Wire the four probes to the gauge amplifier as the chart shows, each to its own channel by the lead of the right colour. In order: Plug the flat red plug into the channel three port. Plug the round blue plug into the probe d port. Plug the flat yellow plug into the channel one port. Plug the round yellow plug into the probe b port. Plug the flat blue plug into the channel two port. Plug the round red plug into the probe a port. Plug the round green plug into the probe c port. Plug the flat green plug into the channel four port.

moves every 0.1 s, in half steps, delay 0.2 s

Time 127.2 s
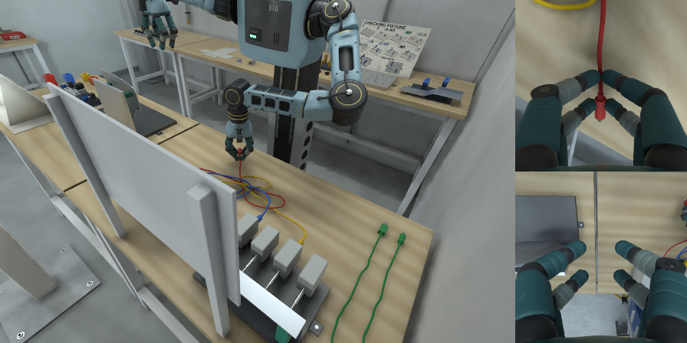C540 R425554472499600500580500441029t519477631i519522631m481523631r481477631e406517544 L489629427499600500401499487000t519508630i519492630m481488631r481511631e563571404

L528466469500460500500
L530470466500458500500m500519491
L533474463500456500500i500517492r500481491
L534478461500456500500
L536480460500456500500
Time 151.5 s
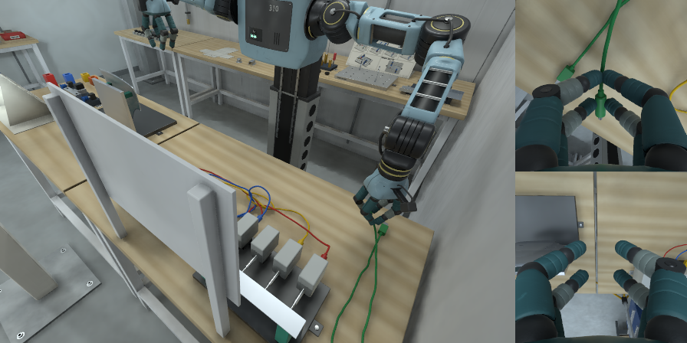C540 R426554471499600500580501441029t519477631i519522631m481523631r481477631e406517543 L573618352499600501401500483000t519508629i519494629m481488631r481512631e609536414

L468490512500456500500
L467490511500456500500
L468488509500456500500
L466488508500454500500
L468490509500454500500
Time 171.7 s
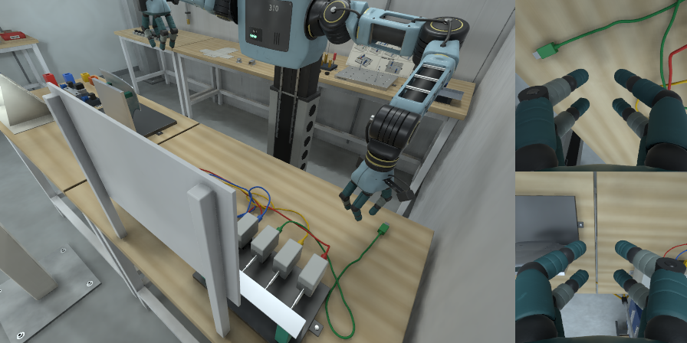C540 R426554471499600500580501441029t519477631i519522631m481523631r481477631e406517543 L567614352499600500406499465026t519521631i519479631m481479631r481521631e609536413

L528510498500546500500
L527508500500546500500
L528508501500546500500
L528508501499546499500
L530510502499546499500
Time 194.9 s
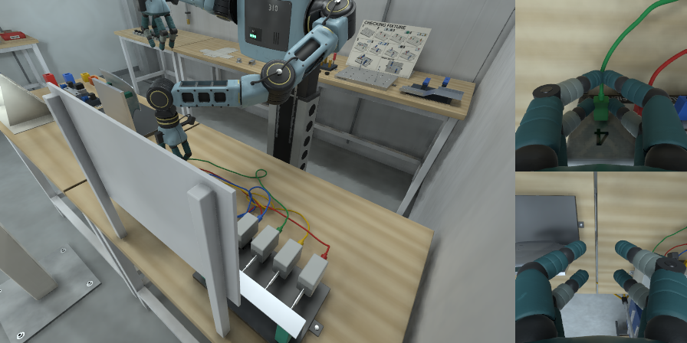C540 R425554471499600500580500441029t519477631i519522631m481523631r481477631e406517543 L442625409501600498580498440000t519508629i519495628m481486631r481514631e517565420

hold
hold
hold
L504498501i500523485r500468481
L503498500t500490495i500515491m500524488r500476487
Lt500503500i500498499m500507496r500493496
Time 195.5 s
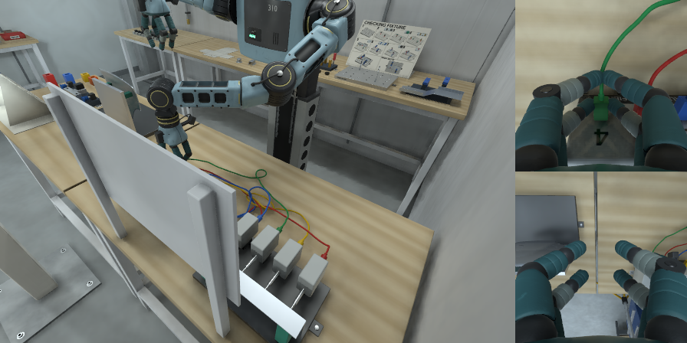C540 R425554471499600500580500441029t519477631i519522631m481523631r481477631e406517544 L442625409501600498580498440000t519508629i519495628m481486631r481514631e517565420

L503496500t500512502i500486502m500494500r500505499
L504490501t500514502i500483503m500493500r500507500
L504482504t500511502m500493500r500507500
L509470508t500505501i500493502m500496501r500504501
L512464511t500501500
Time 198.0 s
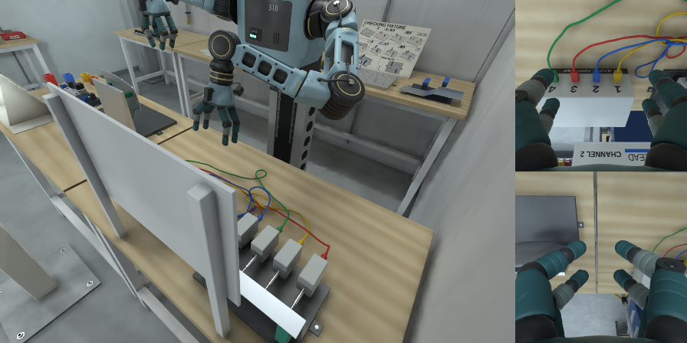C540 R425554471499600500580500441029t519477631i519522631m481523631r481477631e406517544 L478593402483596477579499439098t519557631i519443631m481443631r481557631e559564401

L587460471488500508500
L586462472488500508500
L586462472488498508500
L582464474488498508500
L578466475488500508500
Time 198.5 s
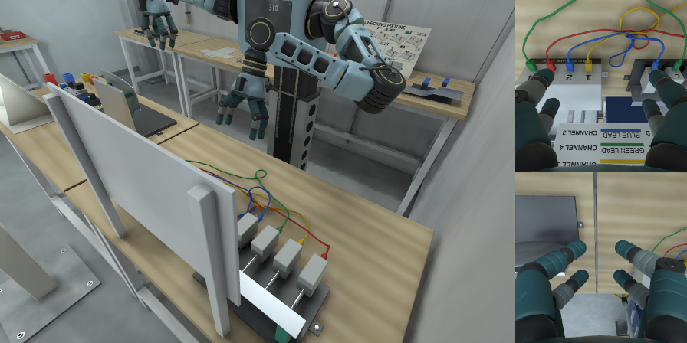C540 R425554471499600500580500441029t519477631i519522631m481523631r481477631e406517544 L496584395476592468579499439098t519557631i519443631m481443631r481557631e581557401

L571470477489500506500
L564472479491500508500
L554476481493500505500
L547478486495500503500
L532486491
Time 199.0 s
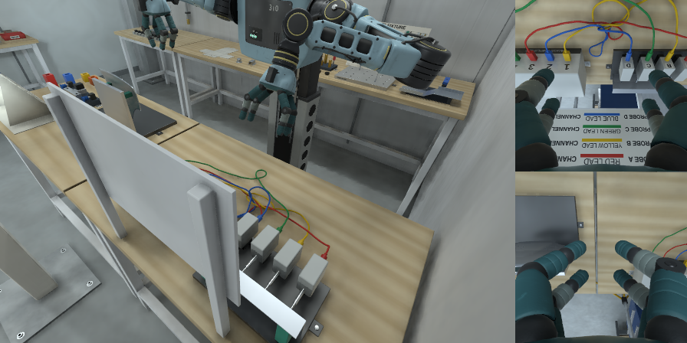C540 R425554471499600500580500441029t519477631i519522631m481523631r481477631e406517544 L511578389471587461580499440098t519557631i519443631m481443631r481557631e602542408

hold
hold
hold
hold
hold
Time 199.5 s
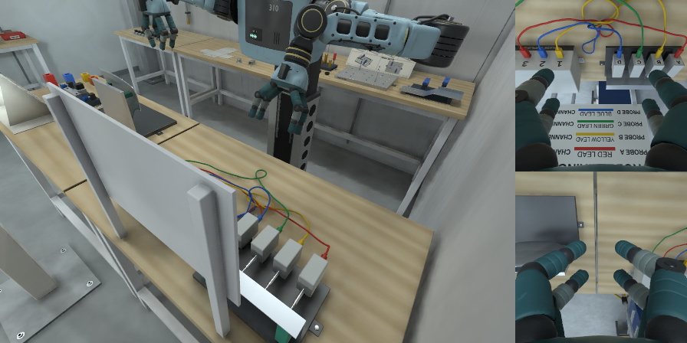C540 R425554471499600500580501441029t519477631i519522631m481523631r481477631e406517543 L515576388470587460580499439098t519557631i519443631m481443631r481557631e607536411

hold
hold
hold
hold
hold
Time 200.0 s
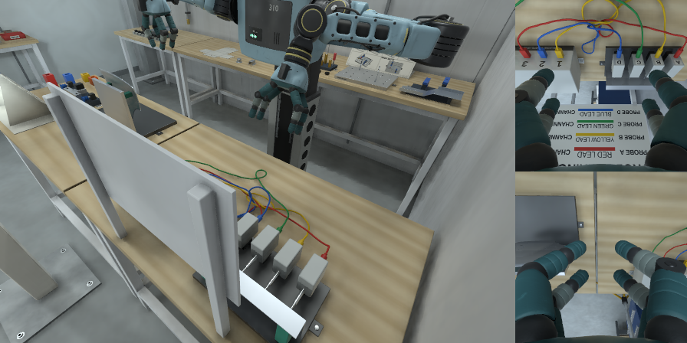C540 R425554471499600500580501441029t519477631i519522631m481523631r481477631e406517543 L515576388470587460580499440098t519557631i519443631m481443631r481557631e607536411

hold
hold
hold
hold
hold
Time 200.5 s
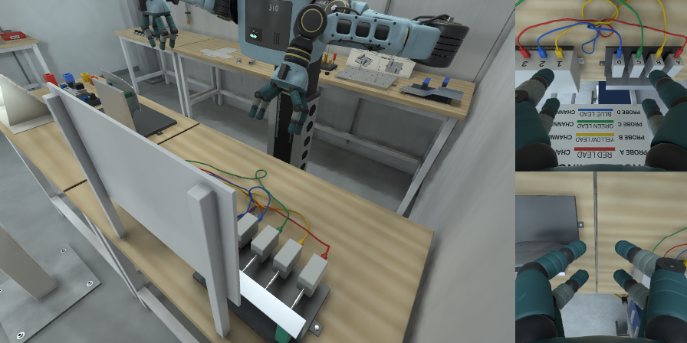C540 R425554471499600500580501441029t519477631i519522631m481523631r481477631e406517543 L515576388470587460580499440098t519557631i519443631m481443631r481557631e607536411

done
